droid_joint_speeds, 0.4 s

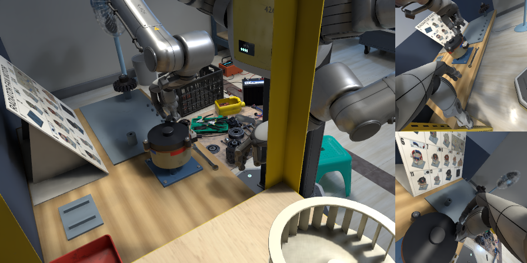R joints 112 25 -103 93 -72 100 -10, 489 -20 110, 0 0 -100, 1 -100 0, 0, tips 18 39 123, 19 62 124, 7 48 68, -11 47 61. L joints 103 97 -126 128 -70 22 153, 429 266 67, 0 0 -100, -56 83 0, 104, tips 9 10 133, 26 -112 134, 7 -112 135, -11 -43 71. Torso joints 660. Base. Camera 901 583 553, -53 -63 -56, -72 69 -8

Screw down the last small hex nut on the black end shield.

[0.00, 0.00, 0.00, 0.00, 0.00, 0.00, 0.00, 0.92, -0.003, -0.014, 0.000, -0.002, 0.012, 0.000, 0.000, -0.001, 0.022, 0.000, -0.009, 0.020, 0.00, 0.00, 0.00, 0.00, 0.00, 0.00, 0.00, 0.01, 0.000, 0.000, 0.000, 0.000, 0.000, 0.000, 0.000, 0.000, 0.000, 0.000, 0.000, 0.000, 0.000, 0.000, 0.000, 0.000]
